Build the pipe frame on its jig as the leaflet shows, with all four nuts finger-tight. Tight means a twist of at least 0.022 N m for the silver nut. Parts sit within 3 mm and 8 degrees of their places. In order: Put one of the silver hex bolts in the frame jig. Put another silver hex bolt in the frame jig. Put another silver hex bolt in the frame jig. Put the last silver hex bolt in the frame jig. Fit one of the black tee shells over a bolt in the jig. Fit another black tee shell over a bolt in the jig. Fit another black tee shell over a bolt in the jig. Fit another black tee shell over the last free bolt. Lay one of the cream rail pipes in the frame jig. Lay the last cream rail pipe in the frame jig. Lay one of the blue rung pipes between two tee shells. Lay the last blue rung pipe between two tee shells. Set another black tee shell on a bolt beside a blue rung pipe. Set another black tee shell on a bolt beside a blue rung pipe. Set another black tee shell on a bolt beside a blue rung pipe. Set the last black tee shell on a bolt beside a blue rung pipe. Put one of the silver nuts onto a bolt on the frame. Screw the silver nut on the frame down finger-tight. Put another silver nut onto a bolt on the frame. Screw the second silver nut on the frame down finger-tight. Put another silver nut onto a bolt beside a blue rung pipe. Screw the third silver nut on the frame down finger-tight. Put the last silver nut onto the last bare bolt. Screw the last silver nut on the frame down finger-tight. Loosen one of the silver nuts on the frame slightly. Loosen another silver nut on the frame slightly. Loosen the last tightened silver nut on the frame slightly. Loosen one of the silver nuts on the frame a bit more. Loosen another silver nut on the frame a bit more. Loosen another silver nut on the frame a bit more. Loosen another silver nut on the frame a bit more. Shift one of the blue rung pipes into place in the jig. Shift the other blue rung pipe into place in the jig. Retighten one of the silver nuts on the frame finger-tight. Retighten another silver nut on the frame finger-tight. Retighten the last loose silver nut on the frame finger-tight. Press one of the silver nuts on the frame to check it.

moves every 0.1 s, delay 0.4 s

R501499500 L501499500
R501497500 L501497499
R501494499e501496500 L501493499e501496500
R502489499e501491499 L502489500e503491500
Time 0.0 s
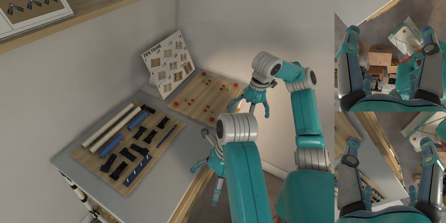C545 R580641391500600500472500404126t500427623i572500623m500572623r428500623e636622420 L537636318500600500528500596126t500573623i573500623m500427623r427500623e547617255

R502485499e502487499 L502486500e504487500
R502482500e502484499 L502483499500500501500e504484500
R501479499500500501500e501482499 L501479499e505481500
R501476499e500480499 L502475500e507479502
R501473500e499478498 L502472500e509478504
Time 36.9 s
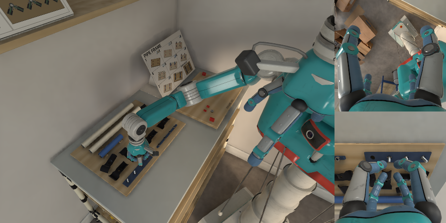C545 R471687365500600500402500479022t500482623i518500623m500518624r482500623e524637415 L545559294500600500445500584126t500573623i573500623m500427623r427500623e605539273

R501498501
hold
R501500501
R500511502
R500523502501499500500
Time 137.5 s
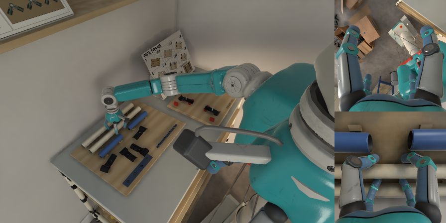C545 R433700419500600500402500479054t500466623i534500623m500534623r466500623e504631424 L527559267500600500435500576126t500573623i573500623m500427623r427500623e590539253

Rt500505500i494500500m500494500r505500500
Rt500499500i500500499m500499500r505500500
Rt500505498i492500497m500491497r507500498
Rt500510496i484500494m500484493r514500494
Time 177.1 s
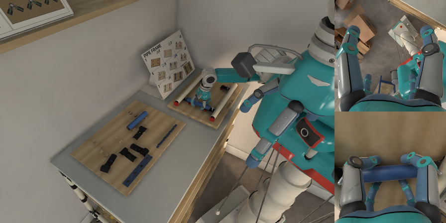C545 R545698464489599507479491597057t500466622i537500622m500537622r466500622e623641460 L544559294500600500442500581126t500573623i573500623m500427623r427500623e605539275

R498469499497499495500r502500500
R493467496496496494500
R478471488497488495500
R462478478498480497500
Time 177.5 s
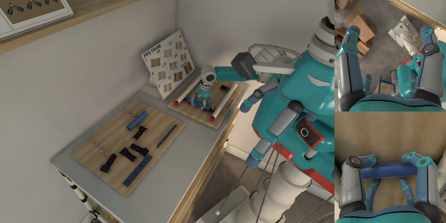C545 R545693464493600505479494598058t500464623i536500623m500536623r462500623e621640463 L544559294500600500442500581126t500573623i573500623m500427623r427500623e605539275

R451485472499475498500
R447490470500472499500e433487520
R446492469500471500500e432482515
R445492470499470500500
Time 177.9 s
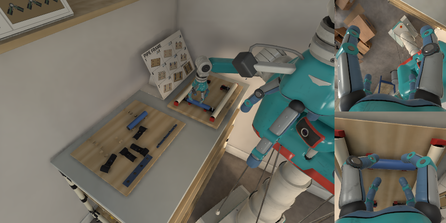C545 R536681458499600500462499592058t500464623i536500623m500536623r464500623e607637471 L544559294500600500442500581126t500573623i573500623m500427623r427500623e605539275

R444493472499470500500
R443495475500471501500
R441498480500471501500
R440500485499470500500
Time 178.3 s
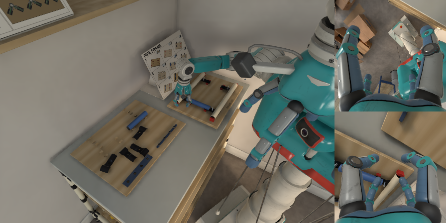C545 R512678444501600500426500567058t500464623i536500623m500536623r464500623e577632476 L544559294500600500442500581126t500573623i573500623m500427623r427500623e605539275

R439503491499470500500
R439506496500471501500
R441508499500472501500
R446509500500475501500
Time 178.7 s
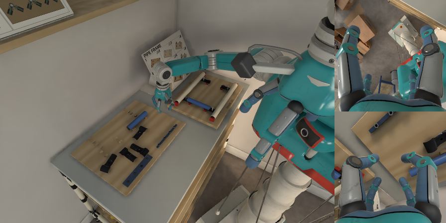C545 R486678435501600500404501528058t500464623i536500623m500536623r464500623e550628468 L544559294500600500442500581126t500573623i573500623m500427623r427500623e605539275

R464513500500483501500
R483516500500491501500
R495511500500496501500
hold
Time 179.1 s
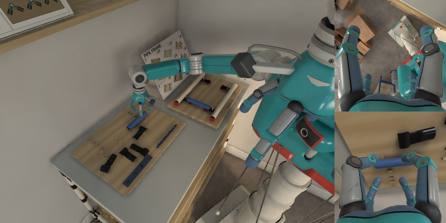C545 R460682433501600500401501486058t500464623i536500623m500536623r464500623e529626453 L543559294500600500442500581126t500573623i573500623m500427623r427500623e605539275

hold
hold
R503508499500502500500
R505517498500503500500
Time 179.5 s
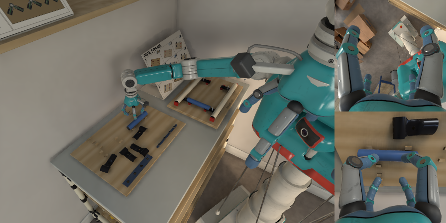C545 R455686433500600500403500478058t500464623i536500623m500536623r464500623e526627447 L544559294500600500442500581126t500573623i573500623m500427623r427500623e605539275

R505523498500503500500
R504524499
R502520499
R501513500
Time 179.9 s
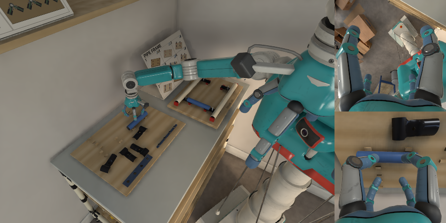C545 R456690432500600500402500480058t500464623i536500623m500536623r464500623e527629447 L543559294500600500442500581126t500573623i573500623m500427623r427500623e605539275

R500505500
hold
hold
hold
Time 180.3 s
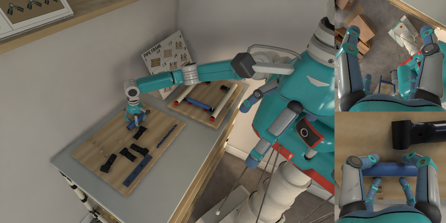C545 R457700432500600500402500481058t500464623i536500623m500536623r464500623e527633444 L543559294500600500442500581126t500573623i573500623m500427623r427500623e605539275

Rt500505500i495500500m500495500r505500500
hold
Rt500506500i495500500m500495500r505500500
Rt500505500i495500500m500495500r505500500
Rt500505500i495500500m500495500r505500500
Rt500505500i495500500m500495500r505500500
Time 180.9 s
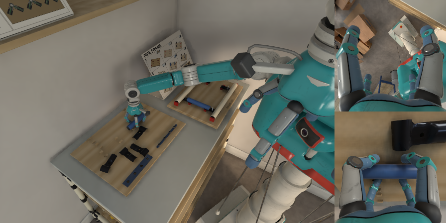C545 R457700432500600500402500481052t500467623i533500623m500533623r467500623e527633444 L543559294500600500442500581126t500573623i573500623m500427623r427500623e605539275

Rt500505500i495500500m500494500r506500500
Rt500502499i498500499m500498499r502500499
Rt500505498i493500497m500493497r507500497
Rt500508496i489500495m500488495r512500495
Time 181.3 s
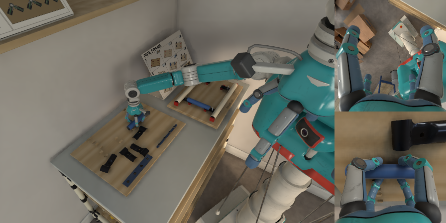C545 R457700432500600500402500481042t500473624i528500623m500528624r472500624e527633444 L543559294500600500442500581126t500573623i573500623m500427623r427500623e605539275

Rt500510496i486500495m500485495r514500495
Rm500486495
hold
Ri488500496
R501496501
R501491501
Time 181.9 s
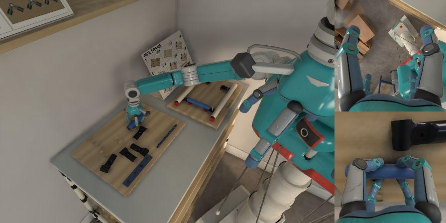C545 R457700432500600500402500481038t500475623i525500622m500526623r474500623e527633444 L543559294500600500442500581126t500573623i573500623m500427623r427500623e605539275

R500483501
R500476500
R502469500
R505464501
R509469501
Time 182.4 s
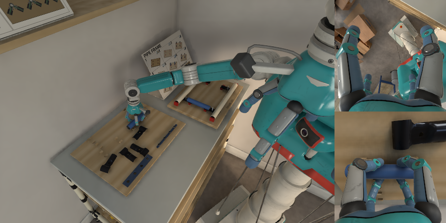C545 R457697432500600500402500481038t500475623i525500623m500526623r474500623e527632445 L543559294500600500442500581126t500573623i573500623m500427623r427500623e605539275

R515483501
R514493500
hold
hold
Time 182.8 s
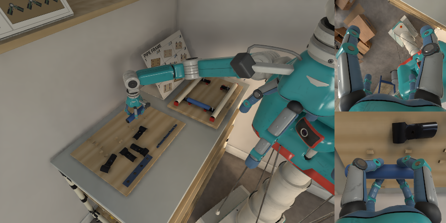C545 R459684432500600500402500481038t500475623i525500623m500526623r474500623e529627451 L543559294500600500442500581126t500573623i573500623m500427623r427500623e605539275

hold
hold
R515495502500505500500
R532492503500510500500
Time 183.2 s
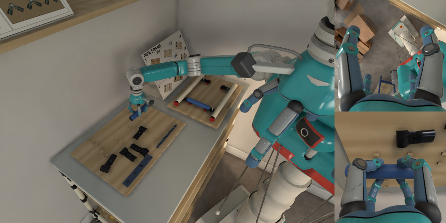C545 R462683432500600500402500481038t500475623i525500623m500526623r474500623e531627454 L543559294500600500442500581126t500573623i573500623m500427623r427500623e605539275

R549489507500514500500
R560488511499518500500
R563489518499521500500
R563491525500522500500
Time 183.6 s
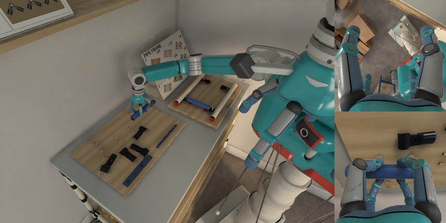C545 R469681433500600500401500489038t500475623i525500623m500526623r474500623e537626459 L543559294501600500442500581126t500573623i573500623m500427623r427500623e605539275

R560494531500522500500e563501522
R556496537500522499500
R552499542500521499500
R550501545500520499500
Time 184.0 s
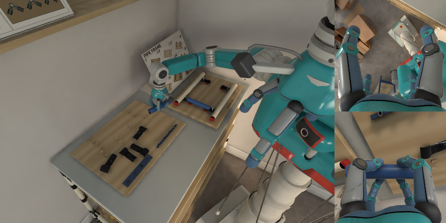C545 R496677441500600500402500519038t500475623i525500623m500526623r474500623e560624475 L543559294501600500442500581126t500573623i573500623m500427623r427500623e604539275

R549502546500520500500
R548502547500520500500
R549502548500521500500e553507486
R550502548501521499500e548517479
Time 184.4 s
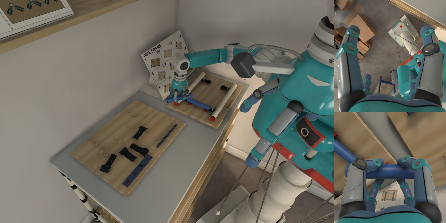C545 R519677459500600500413500549038t500475623i525500623m500526623r474500623e588624480 L544559294500600500442500581126t500573623i573500623m500427623r427500623e605539275

R551502547501520499500e541514478
R550502547500520500500e534511479
R549502547500520500500e526508482
R548502547500520499500e520501488
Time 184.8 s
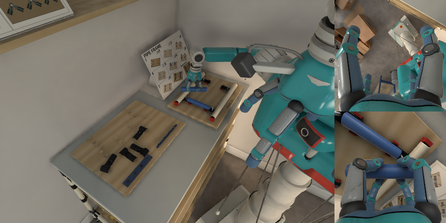C545 R540679481500600500433500574038t500475623i525500623m500526623r474500623e612627475 L544559294500600500442500581126t500573623i573500623m500427623r427500623e605539275

R546502546501519499500e512504490
R543503542501518500500e507507491
R530509528500513500500
R516513515500507500500
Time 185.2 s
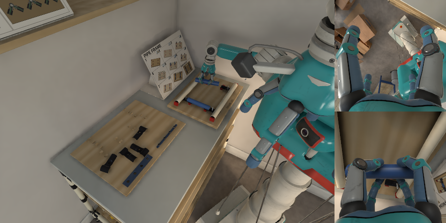C545 R562680502500600499459501591038t500475623i525500623m500526623r474500623e625630468 L544559294500600500442500581126t500573623i573500623m500427623r427500623e605539275

R506510505
hold
R500498500501500499500
hold
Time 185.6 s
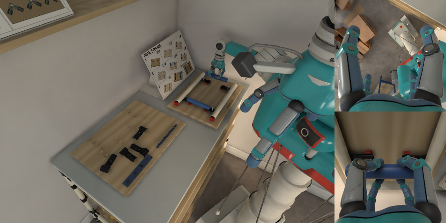C545 R575685516500600499478501598038t500475623i525500623m500526623r474500623e627632465 L544559295500600500442500581126t500573623i573500623m500427623r427500623e605539275

hold
hold
hold
R499506500
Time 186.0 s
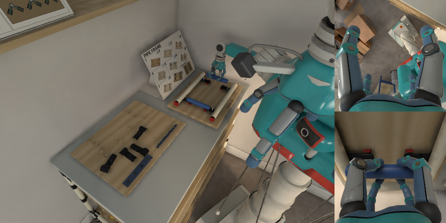C545 R576686516500600500478500598038t500475623i525500623m500526623r474500623e627632465 L544559294500600500442500581126t500573623i573500623m500427623r427500623e605539275

R499515499
R500519499
R501518500
R501514500
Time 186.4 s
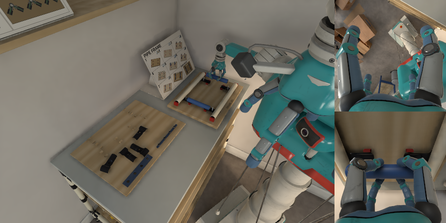C545 R575687516500600500478500598038t500475623i525500623m500526623r474500623e626633465 L544559294500600500442500581126t500573623i573500623m500427623r427500623e605539275

R500509499
R500504500
hold
R500498500
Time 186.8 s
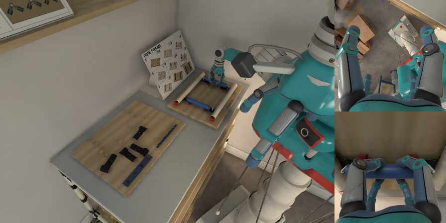C545 R575695516500600500478500598038t500475623i525500623m500526623r474500623e625636464 L544559294500600500442500581126t500573623i573500623m500427623r427500623e605539275

hold
Rt500507498i491500497m500490497r510500497
Rt500502499i497500499m500497499r503500499
Rt500499500i501500500m500501500r499500500
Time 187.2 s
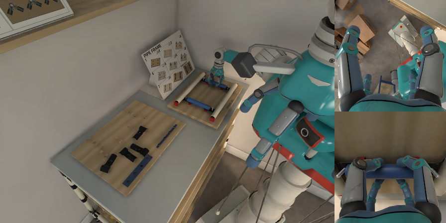C545 R575697516500600500478500598038t500475623i525500623m500526623r474500623e624637463 L544559294500600500442500581126t500573623i573500623m500427623r427500623e605539275

Rt500498500i502500500m500502500r498500500
Rt500497500i503500500m500503500r497500500
Rt500496500i504500500m500504500r496500500
Rt500491500i509500500m500508500r492500500
Rt500493500i507500500r494500500
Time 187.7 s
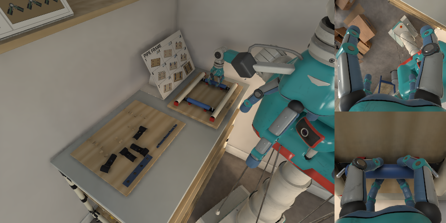C545 R575697516500600500478500598042t500473623i527500623m500528623r472500623e624637463 L544559294500600500442500581126t500573623i573500623m500427623r427500623e605539275

Rm500504500
hold
R500497500
R500490500
R500482501
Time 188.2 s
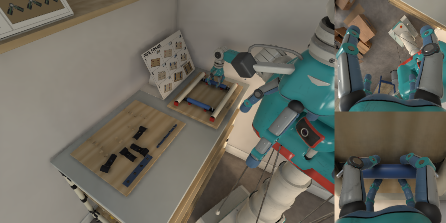C545 R575697516500600500478500598057t500465623i535500623m500535623r465500623e624637463 L544559294500600500442500581126t500573623i573500623m500427623r427500623e605539275

R501473501
R500469500
R500474500
R500482500
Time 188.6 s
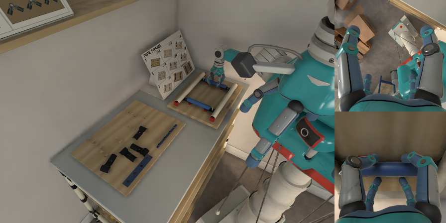C545 R575693516500600500478500598058t500464623i536500623m500536623r464500623e625635464 L544559294500600500442500581126t500573623i573500623m500427623r427500623e605539275

R500489500
hold
hold
hold
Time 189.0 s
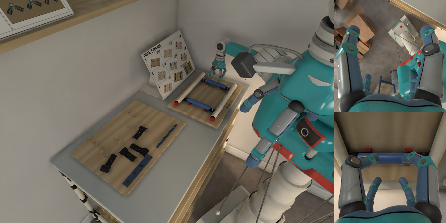C545 R575682516500600500478500598058t500464623i536500623m500536623r464500623e627631466 L544559294500600500442500581126t500573623i573500623m500427623r427500623e605539275

hold
hold
R500500500
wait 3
Rt500498501i503500501m500502501r497500501
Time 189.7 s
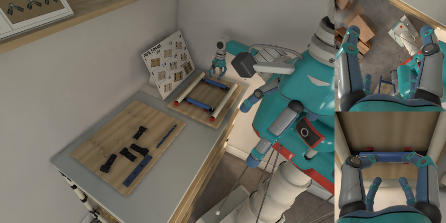C545 R575682516500600500478500598058t500464623i536500623m500535623r464500623e627631466 L544559294500600500442500581126t500573623i573500623m500427623r427500623e605539275

Rt500489503i516500502m500511503r486500502
Rt500478503i539500498m500524503r462500499
Rt500469500i551500489m500531500r450500490
Ri538500489m500527497r455500484
Rt500485497i523500489
Rt500493498i513500491
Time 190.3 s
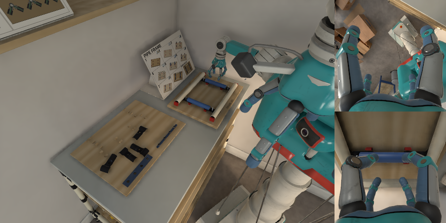C545 R575682516500600500478500598070t500458625i544500625m500542625r457500625e627631466 L544559294500600500442500581126t500573623i573500623m500427623r427500623e605539275

Rr494500495
hold
R495498495500499501500t500509500i502500498m500492500
R486497486500496501500t500512500m500488500
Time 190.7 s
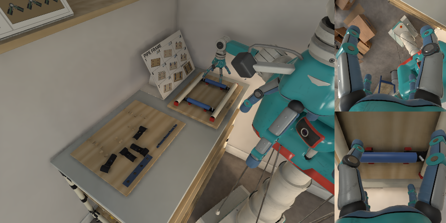C545 R575682516500600500478500598126t500429624i590500614m500571624r408500612e627631466 L544559294500600500442500581126t500573623i573500623m500427623r427500623e605539275

R475496475500494500500t500511499
R464495465500492500500t500509499m500490499
R456494458500490500500t500507500m500490500
R454494455500489500500t500506500m500489500
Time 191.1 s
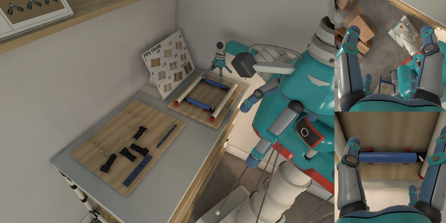C545 R574682515500600500478500597126t500429624i596500609m500571624r404500608e627631466 L544559294500600500442500581126t500573623i573500623m500427623r427500623e605539275

R453494455499489500500t500505500m500489500
R453495455499489500500t500506500m500489499
R453495456500490500500t500507500m500489495e465505511
R454496456500490500500t500508500m500488492e463499514
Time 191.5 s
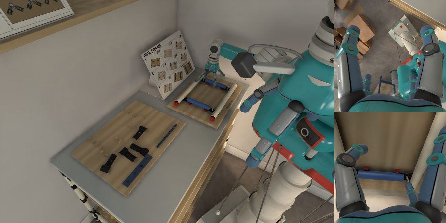C545 R557680498500600501464499593097t500444623i594500611m500555623r403500608e621635466 L544559294500600500442500581126t500573623i573500623m500427623r427500623e605539275

R454497455499489500500t500508499m500487489e459492517
R454498455499489500500t500507497m500489492e454485519
R454498455499489500500t500508494m500496495e448485514
R454498454499489501500t500511491m500497498e444487508
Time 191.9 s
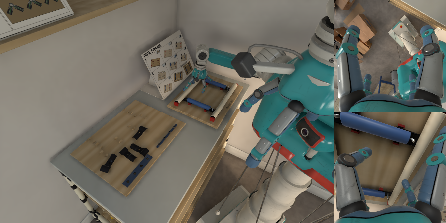C545 R537679478500600501449499586076t500451623i594500611m500541621r403500608e605637471 L544559294500600500442500581126t500573623i573500623m500427623r427500623e605539275

R454497454500490501500t500512491m500498500e442494499
R455498455500490500500t500509497m500495499r501500500e441501490
R453498456499489500500t500506501i500500499m500486494r503500502
R453499456499489501500t500496502i502500498m500499500r500500499
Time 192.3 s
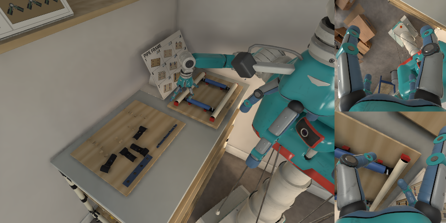C545 R517678457501600500435500576054t500462619i594500611m500529611r403500608e582631477 L544559294500600500442500581126t500573623i573500623m500427623r427500623e605539275

R454499456500489501500t500499497m500503501r499500499
R454499456500489500500t500500496r498500499
R453499455499489500500t500500498m500501500
R453500454499489501500t500506497i501500499m500489494r502500502
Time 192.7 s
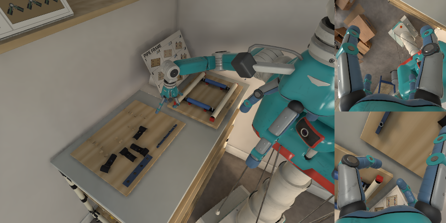C545 R496678436501600500424500565035t500473615i593500611m500521609r406500610e556632469 L544559294500600500442500581126t500573623i573500623m500427623r427500623e605539275

R454501455500490501500t500501500i503500497m500501501r501500501
R456501457500490501500t500504498i503500498m500498499
R464501463499491501500t500499501m500507503r499500499
R474500473499494501500i503500497
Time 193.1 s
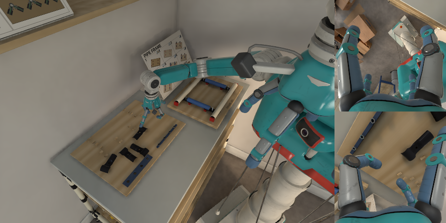C545 R476679416501600500414501551041t500471612i593500611m500525610r403500608e534633452 L543559294500600500442500581126t500573623i573500623m500427623r427500623e605539275

R485499485500496501500
hold
hold
hold
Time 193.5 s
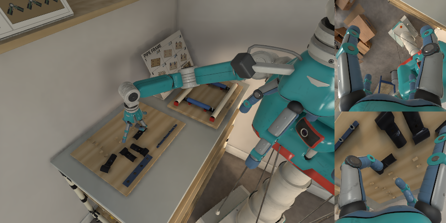C545 R459681398501600500408501539037t500474611i595500610m500524610r404500609e520632433 L543559294500600500442500581126t500573623i573500623m500427623r427500623e605539275

hold
hold
hold
hold
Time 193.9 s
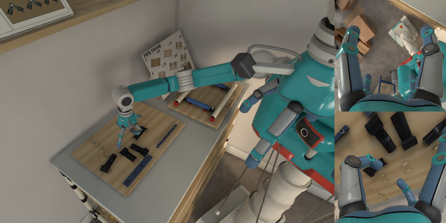C545 R456681396500600500407500536040t500473611i596500609m500527611r404500609e519632431 L543559294500600500442500581126t500573623i573500623m500427623r427500623e605539275

hold
B504500502
B516500508
B531500516
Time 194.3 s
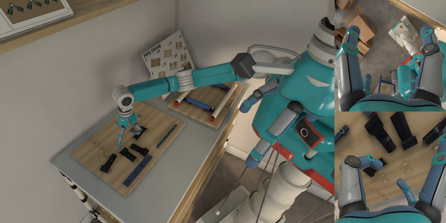C545 R456681396500600500407500537040t500473611i596500608m500527611r404500608e519632431 L543559294500600500442500581126t500573623i573500623m500427623r427500623e605539275

B541501524
L495501494 B544501527
R500498499 B540501524
B530502513
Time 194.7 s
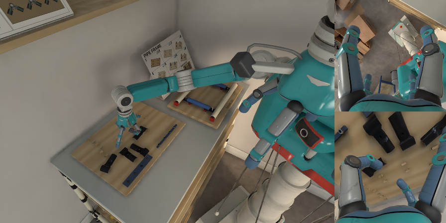C545 R453680392500600500407500536040t500473611i596500608m500527611r404500608e512632425 L542558292500600500441500581126t500573623i573500623m500427623r427500623e600539270

R504496504 L505496505
hold
hold
hold
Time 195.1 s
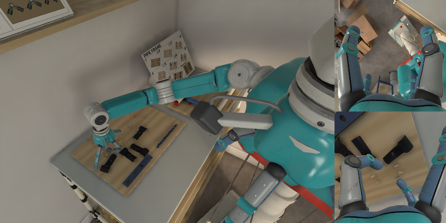C545 R434681366500600501404500528040t500473611i596500608m500527611r404500608e493631406 L530559272501600500435500576126t500573623i573500623m500427623r427500623e593539258

hold
hold
hold
hold
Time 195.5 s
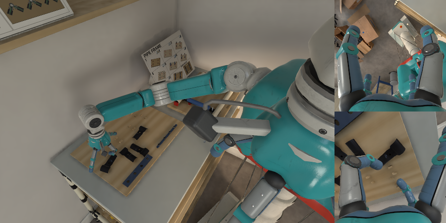C545 R434680367500600500404500529040t500473611i596500608m500527611r404500608e493632407 L529558273500600500435500576126t500573623i573500623m500427623r427500623e591539258

hold
hold
R499510500 B500500500
R500521501
